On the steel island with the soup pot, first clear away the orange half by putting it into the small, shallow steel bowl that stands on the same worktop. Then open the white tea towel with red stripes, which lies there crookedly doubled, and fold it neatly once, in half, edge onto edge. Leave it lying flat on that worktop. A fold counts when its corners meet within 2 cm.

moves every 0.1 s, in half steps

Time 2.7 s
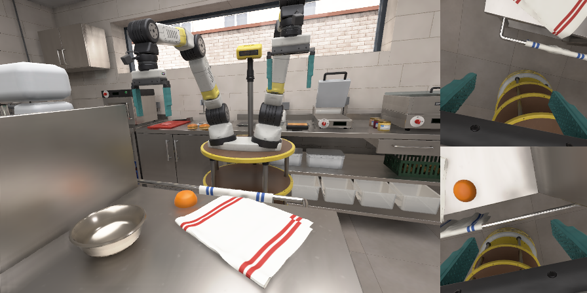C515 R440520439500600500405500531110e469449522 L557501431500600500405500532110e577439517

R500498502 L500498502
R515518486490500502500
R536550462477500508500
R551568447469498509500 L501500504
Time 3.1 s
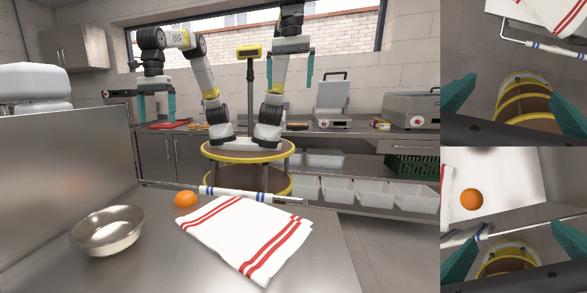C515 R445527433497599490405500531110e471448524 L557501431500600500405500531110e577439516

R554572442467498510500
R554572442465498510500
R554572442465500510500
R552570444464500511500
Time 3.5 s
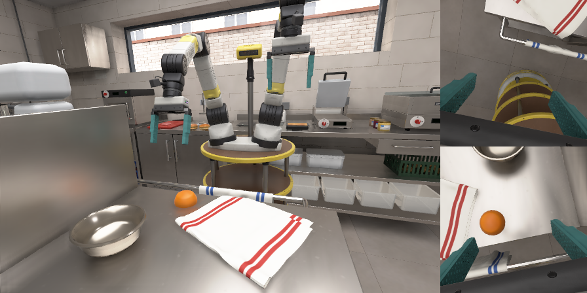C515 R457544420489593466405500531110e476446525 L557501431500600500405500532110e577439517

R549568447464498513500
R546566452467498510500
R543566457471498507500
R532576470479500505500
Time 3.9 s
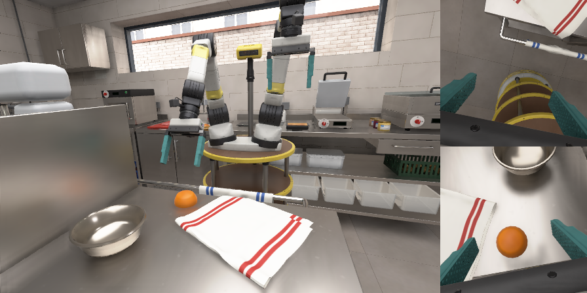C515 R466559409484583446404500529110e485448518 L557501431500600500405500532110e577439517

R521590483
R510572491
R502532500
hold
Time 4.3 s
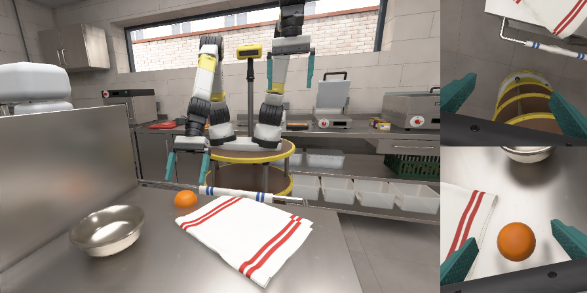C515 R468571408483581444405500530110e493454508 L557501431500600500405500532110e577439517

hold
hold
hold
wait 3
R496522491499498502490
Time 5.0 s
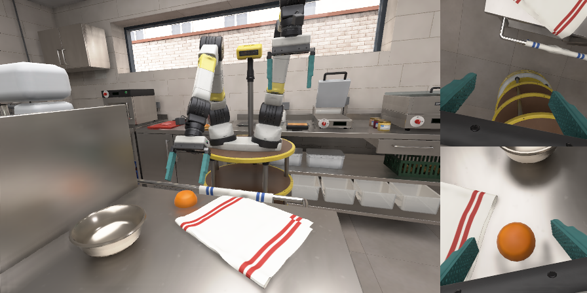C515 R468571407483581444405500530110e493454508 L557501431500600500405500531110e577439517

R493548479
R494558485500500500500
R497554497
R500532502
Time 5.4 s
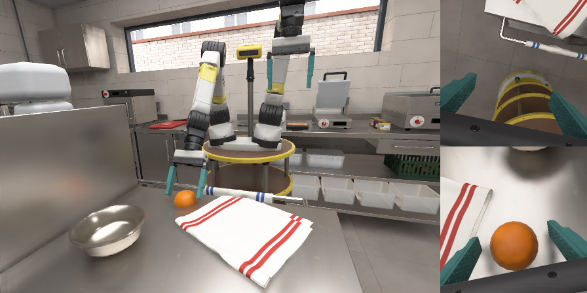C515 R467584404483581444404500529100e495461499 L557501431500600500405500532110e577439517

hold
hold
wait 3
R499500502
R500506502
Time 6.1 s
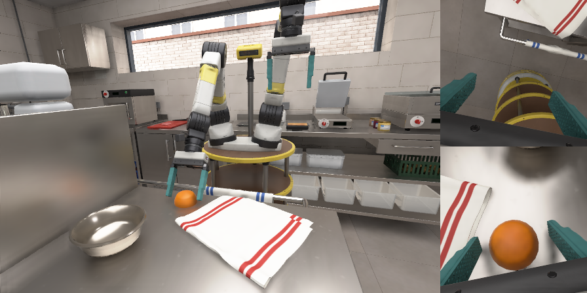C515 R467584404483581444404500529100e496462498 L557501431500600500405500532110e577439517

R500510502
R500510502
R500510502
R500510502
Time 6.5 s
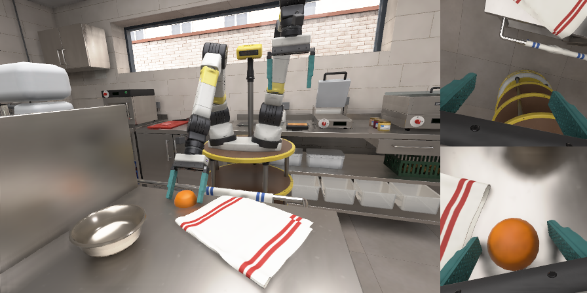C515 R467586404483581444404500529100e497463497 L557501431500600500405500532110e577439517

R500498502
hold
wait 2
R499498502
hold
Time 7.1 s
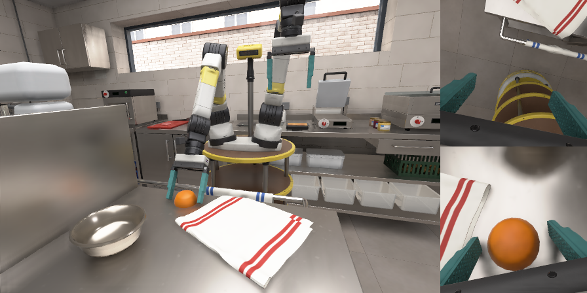C515 R467586404483581444404500529100e497463497 L557501431500600500405500531110e577439517

R499498502500500500460
R500498502500500500460
R500498502500500500460
hold
R499498502500500500460
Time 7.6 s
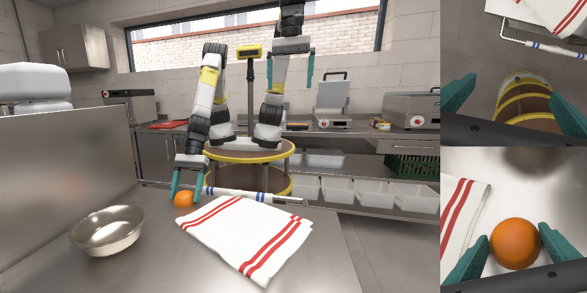C515 R467586404483581444404500529072e496463497 L557501431500600500405500532110e577439517

R499498502500500500460
R500498502500500500490
R500498502500500500490
R500498502498500500490
hold
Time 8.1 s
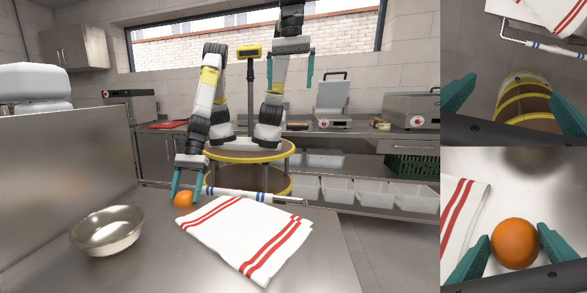C515 R467586404482581444404499529070e497463497 L557501431500600500405500532110e577439517

hold
hold
hold
R495460497
R490424492
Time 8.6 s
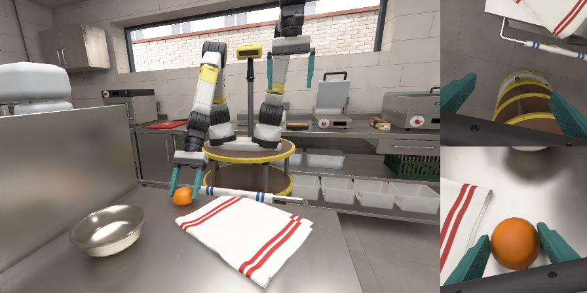C515 R467581403482581444404499529070e496462498 L557501431500600500405500532110e577439517

R485412487
R478420477
R465438457
R453458439
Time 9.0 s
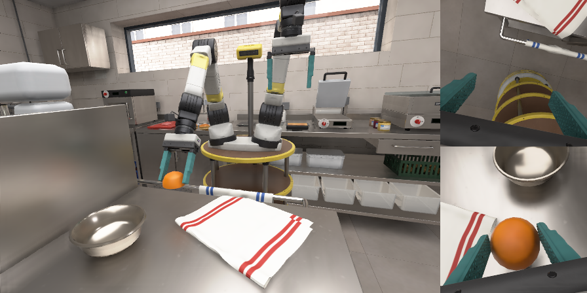C515 R460566396482581444404499529070e485457505 L557501431500600500405500531110e577439517

R444480431
R440494428
R439500426
R441500426
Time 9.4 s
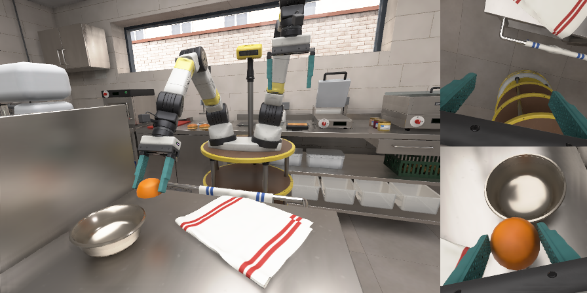C515 R447565379482581444404499529070e473467496 L557501431500600500405500532110e577439517

R441500426
R441500426
R441500426
R444500431
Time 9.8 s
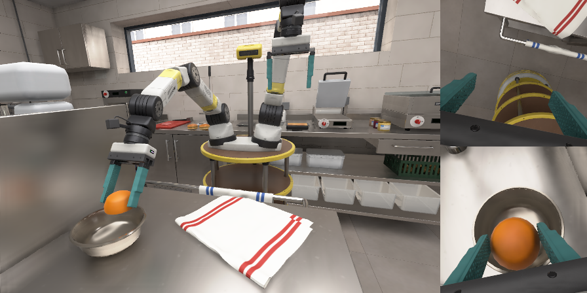C515 R434565362483581445404500529070e464484486 L557501431500600500405500532110e578439517

R465498459498500500500
R489496488
hold
hold
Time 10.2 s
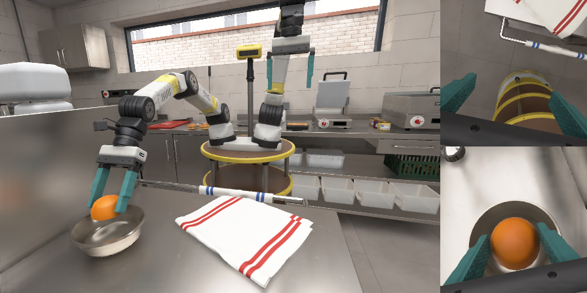C515 R431565359483581444404500529070e462492482 L557501431500600500405500532110e578439517

hold
hold
R502498501
hold
hold
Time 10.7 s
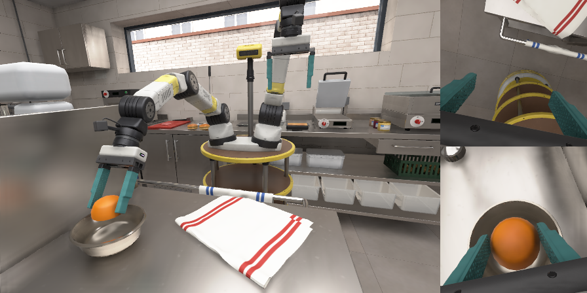C515 R431565359483581444404500529070e462493482 L557501431500600500405500531110e577439517

R501496504
hold
hold
R503520503
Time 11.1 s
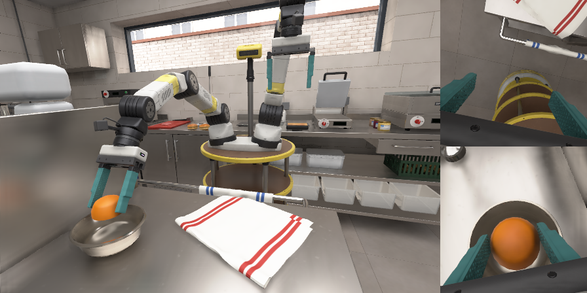C515 R431565359482581444404500529070e462492482 L557501431500600500405500531110e577439517

R505544503
R502554501
R500550502
R501544504
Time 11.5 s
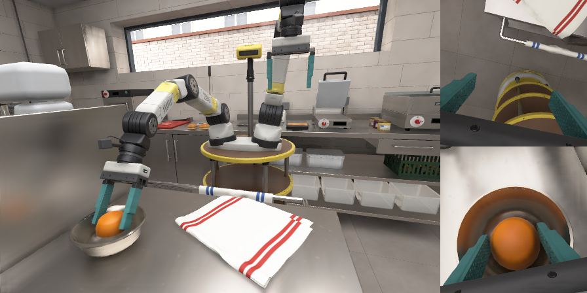C515 R432577359483581444404500529070e462496480 L557501431500600500405500532110e577439517

R501532504
R501524504
R501518504500500500514
R500510502500500500512
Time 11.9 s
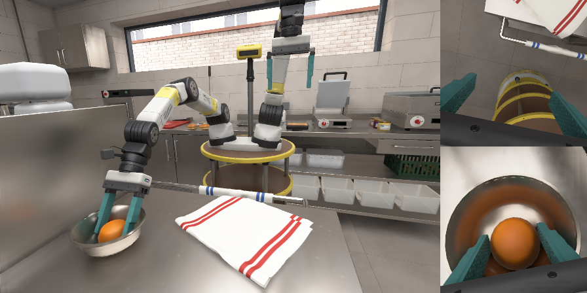C515 R432583359483581444404500529070e462499479 L557501431500600500405500532110e578439517

hold
hold
hold
hold
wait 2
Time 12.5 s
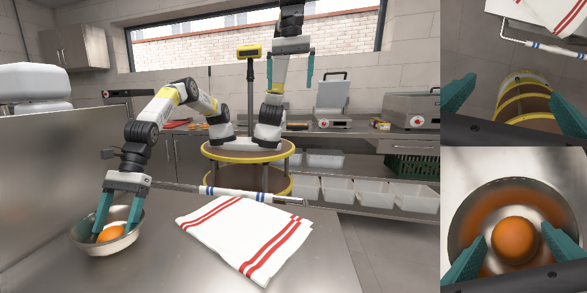C515 R432582359482581444404500529082e462499479 L557501431500600500405500532110e577439517

R502466510 L495532470500506500460
R503428514 L490566441500514500460
R505410513 L489580429500518500460
R512416518501500498460 L489576429498516500460
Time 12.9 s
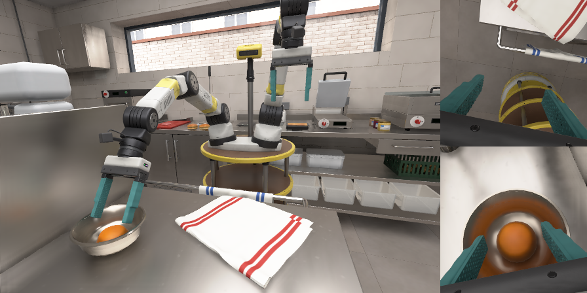C515 R432570360482581444404500529082e463491482 L555513420500600501408500540078e574442506

R538436528505508497460 L489578429498516500460
R567464539511516493460 L489578429498516500463
R588488543515522492500 L491578428498516500500
R594502547517524492460 L489578429498518500500
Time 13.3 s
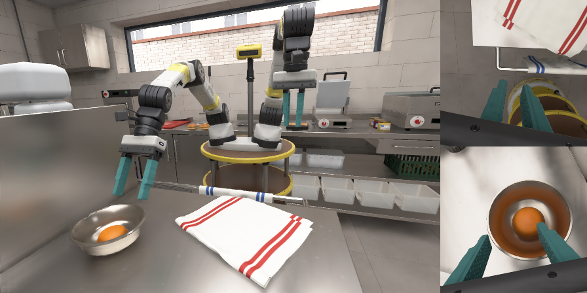C515 R445561367481585451408502539059e472481486 L553530404500600501413500550023e570450490

R598510548517524492463 L487578429498518500500
R598510548516524490500 L489576429496516501500
R600510548516524490500e550496496 L489576429496516501500
R598508547515524492500 L487576429498516500500
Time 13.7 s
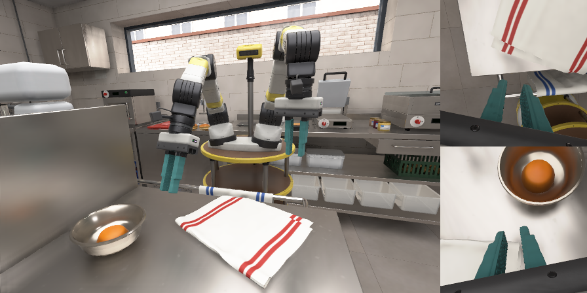C515 R467563377479591465417503555022e485476486 L550547388500600501421499561023e567462473

R598510547517524492500 L487578429498516499500
R598516547516522490500 L490580432498516499500
R582528540513520493500 L491580445498514500500
R561542533511516493500 L493578461498510500500
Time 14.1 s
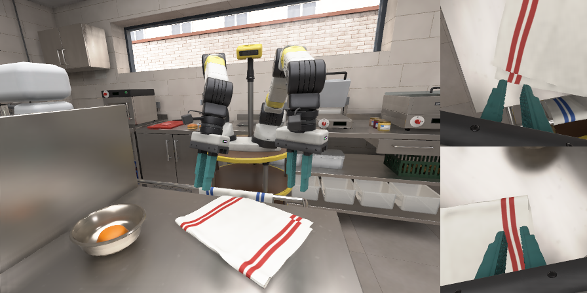C515 R487567386480595478427501569022e496475486 L548565373500600501428499570023e564480458

R536560520 L495578479
R513568509 L497572495
R501544504 L499544502
R499512502
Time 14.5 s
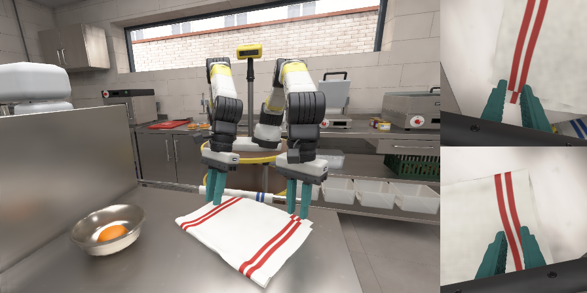C515 R492580388481596481430500571022e499480483 L548580370500600501430500571023e563488454

hold
hold
hold
hold
R497498503
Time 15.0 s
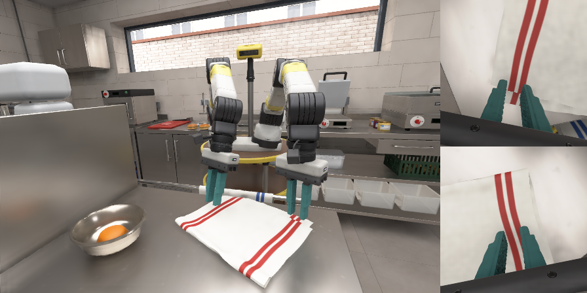C515 R492580388481596481430500571022e499479483 L548580370500600500430500571023e563487454

L497496505
R497498503
L499496504
hold
hold
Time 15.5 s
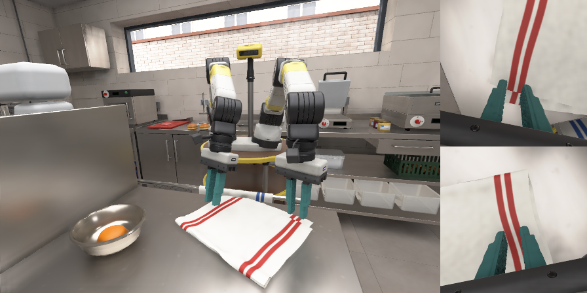C515 R491580388481596481430500571022e499479483 L547580371500600500430500571023e563487454

R500520502 L500522500
R500540502500502500500 L500544500498502500500
R500538502 L500540500
R499520502 L499522502
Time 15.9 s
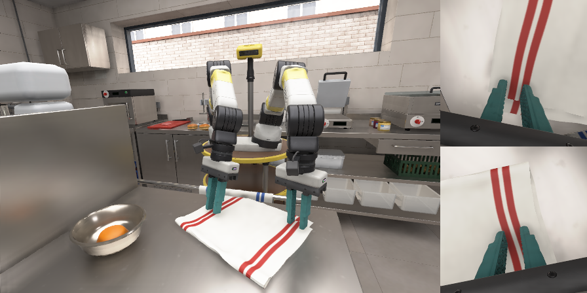C515 R492586388481596481430500572022e499482481 L547587370500600500430500572023e563489453

R498508499500496500500 L499508506500496500500
R495502495500492500500 L500502508500492500500
R492502485500488500500 L500502510500488500500
R492502477498482500500 L501502514500482500500
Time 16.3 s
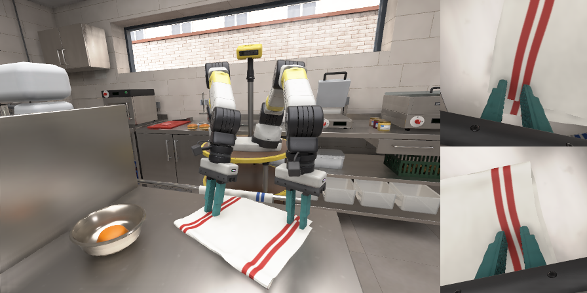C515 R491587385482596480425500567022e498484480 L548587371500600499425500567023e563489453

R493502473498478500500 L503504520500478500500
R493502469500474500500 L502502524500474500500
R494502466500472500500 L500502525502472500500
R494502468500474500500 L500504525502474500500
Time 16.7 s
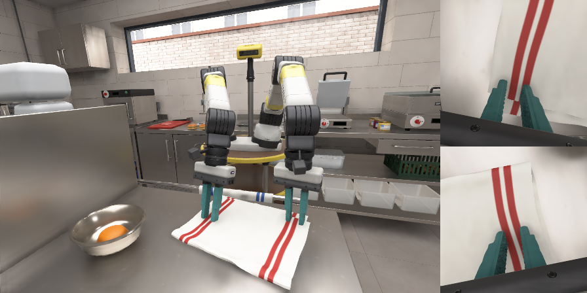C515 R490587378486596477414500551022e494489477 L548588375500600499414501551023e562485456

R498502474500476500500 L500504525500476500500
R499502480498480500500 L499502523500480502500
R499502486498484500500 L500502516502484501500
R500498492500490500500 L501504512502490500500
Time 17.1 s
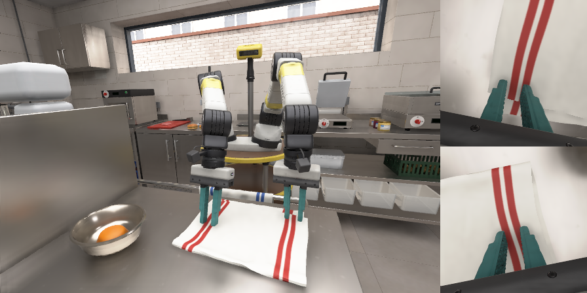C515 R489587374489596475408499539022e491494475 L548587378500600499408500539023e562481458

R500480498
R501462506500498498500 L499504506500498500500
R512462532507500496500
R522476558517500494500
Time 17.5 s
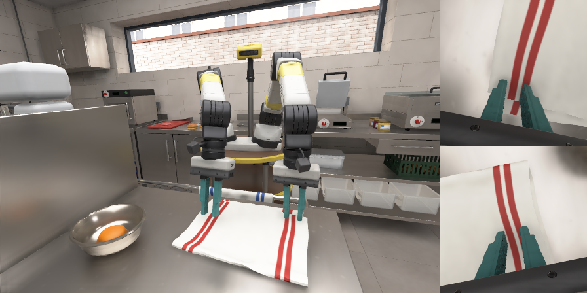C515 R491581378491597479407500538022e491491477 L548587378500600499407500538023e561481458

R530488573520500491500
R530496581522500491500
R530498583524500490500
R531498577522500491500
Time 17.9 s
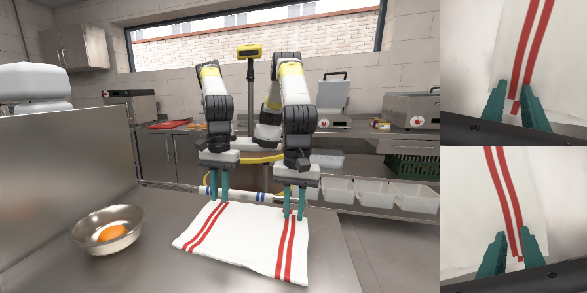C515 R498580395498600496407500538022e490484481 L548587378500600499407500538023e561481458

R520500549515500494500
R505498519
hold
hold
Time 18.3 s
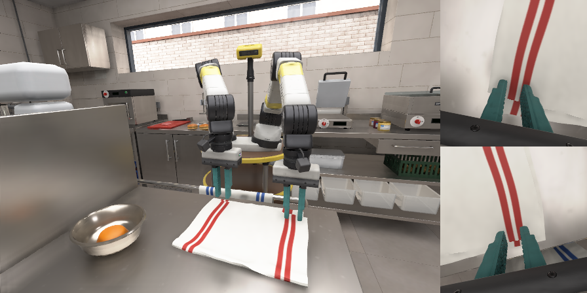C515 R500580399500600500407500538022e489482482 L548587378500600499407500538023e561481458

L499504506502500500490
L500504508502500501490
L499504506502500501490
L499504506500500500492
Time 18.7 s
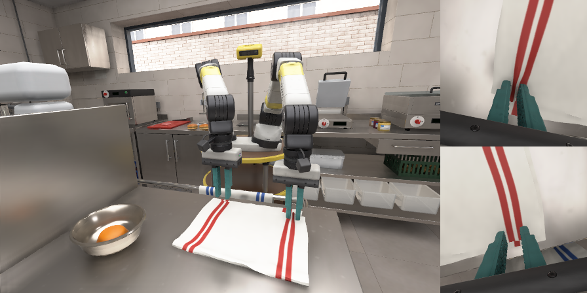C515 R500580399500600500407500538022e489482482 L548587379500600500407500538013e561481458

L499504504500500500494
L499504504500500500494
L499504504502500500494
L499504504502500500495
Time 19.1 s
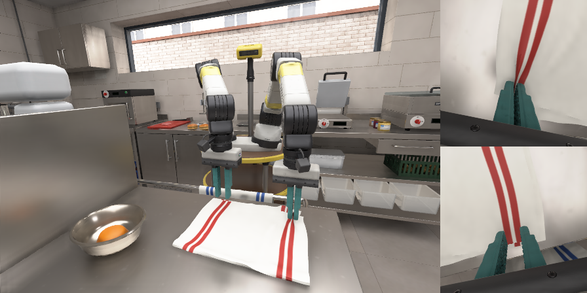C515 R500580398500600500407500538022e489482482 L548588379500600500407500538002e561481458

L499504504
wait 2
L501482504
L503464503
L516464496
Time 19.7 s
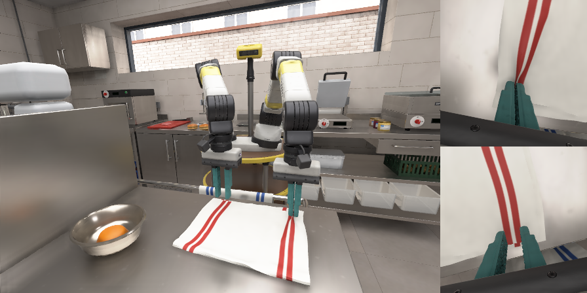C515 R500580398500600500407500538022e489482482 L548584379500600501407500538002e561480459

L527478492
L521490493
hold
hold
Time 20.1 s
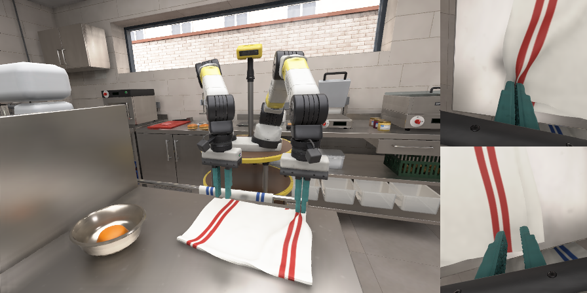C515 R500580398500600500407500538022e489482482 L552581377500600501407500538002e563480459

hold
hold
R515512511500506500500 L495498505
R529524520500514500500 L492498508
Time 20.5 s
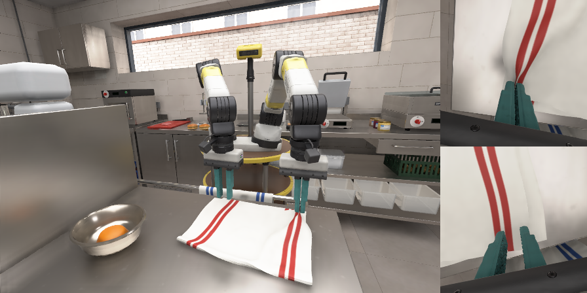C515 R502582400500600500409500541022e490482482 L552582378500600501407500538002e563480459

R532528521500516498500 L488498509
R525524519500512498500 L486496510
R515520513500506500500
R505516505 L497498505
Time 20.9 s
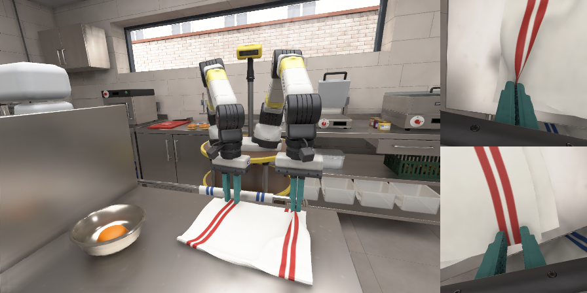C515 R507587402500600500412500548022e493481482 L550581379500600501407500538002e562479460

R499508502
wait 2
R497504503500500500490
R495504503498502500490
R495504503498502500490
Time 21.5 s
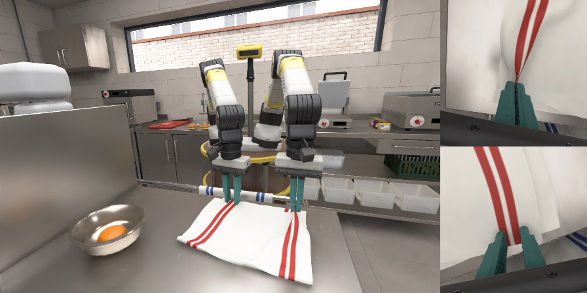C515 R507587402500600500412500548022e493481482 L550581379500600501407500538002e562479459

R497504503500500500500
hold
R497504503500500500494
R497504505500500500494
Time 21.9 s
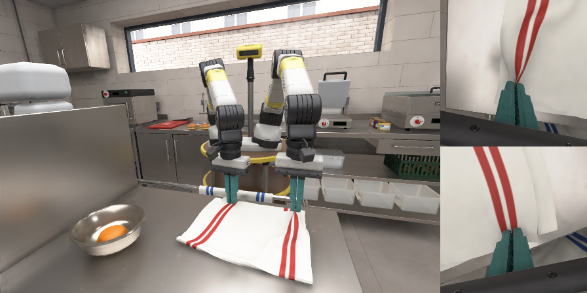C515 R507587402500600500413500548003e493482482 L550581379500600501407500538002e562479459

R499504504500500500495
hold
hold
hold
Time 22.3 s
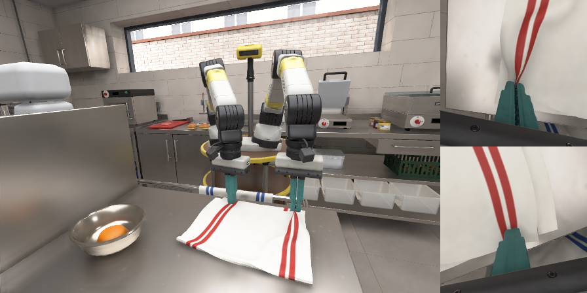C515 R507587402500600500413500549000e493481482 L550581379500600501407500538002e562479459

hold
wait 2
R497492503500498500523
R497480503
R497478503500498500500
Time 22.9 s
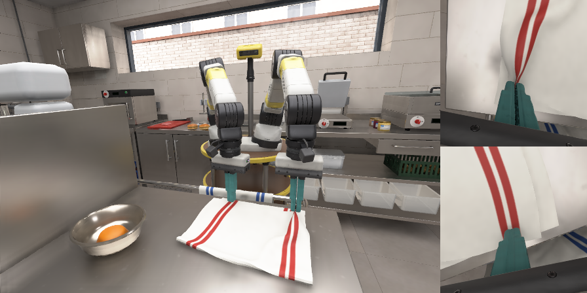C515 R506585402500600500412500548000e493481482 L550581379500600501407500538002e562479459

R495486505
R495496503
R495502503
R497508503
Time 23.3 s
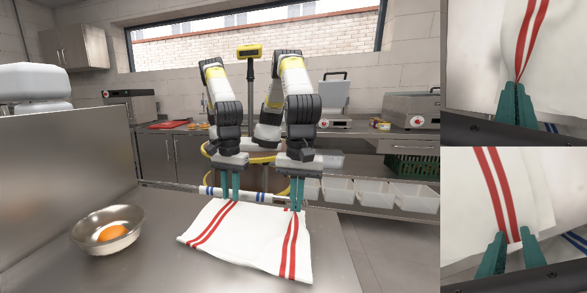C515 R506585403500600500412500547023e493480483 L550581379500600501407500538002e562479459

R497514503
R499516502
R499514504
hold
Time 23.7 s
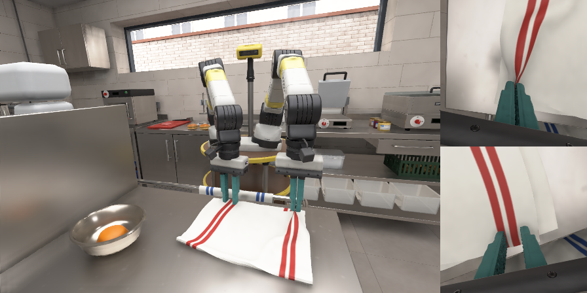C515 R505587403500600500412500547023e493481482 L550581379500600501407500538002e562479459

hold
R499506502500500500490
R499506504500500500490
R499506504500500500490
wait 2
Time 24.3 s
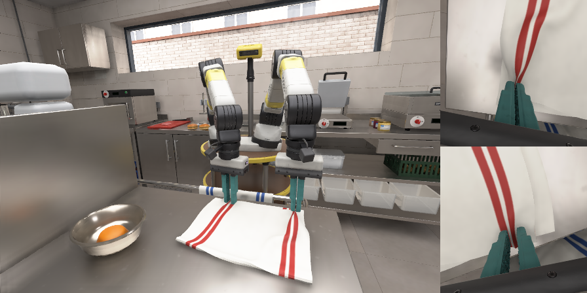C515 R505587403500600500412500547013e493481482 L550581379500600501407500538002e562479459

R499508504500500500493
R499508504500500500493
R499508504500500500493
hold
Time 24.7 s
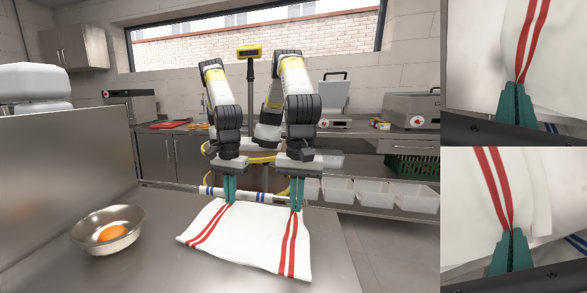C515 R505587403500600500412500547003e493481482 L550581379500600501407500538002e562479459

R499508504500500500495
hold
hold
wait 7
R502494500
